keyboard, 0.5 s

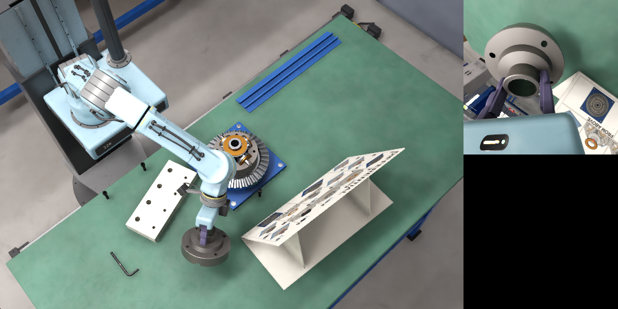R -109 1331 532, -14 87 -48, 24 50 83, 52. Base. Camera 1453, -3 87 49, 100 4 0

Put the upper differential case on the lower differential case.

> d12 r29 w31 e4 x10
